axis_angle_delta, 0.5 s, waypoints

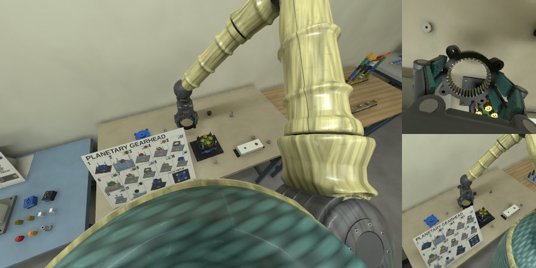R 689 -162 129, 1 0 -100, -15 -99 0, 92. Base. Head -21 53. Camera 120 -28 792, 55 -22 -80, -37 -93 0

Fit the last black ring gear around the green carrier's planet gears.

position: -12.9 -6.9 1.4; rotation: -0.05 0.08 1.00 8.4; gripper: 8.2
base: 0.0 0.0 0.0
